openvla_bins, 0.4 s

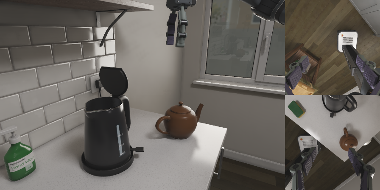R 97 -160 577, -5 95 31, -18 -32 93, 77. L 373 63 -159, 1 95 32, -25 -30 92, 106. Camera 428, -1 -95 -32

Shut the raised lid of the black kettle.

74 158 157 126 149 165 17 128 128 128 128 128 128 255
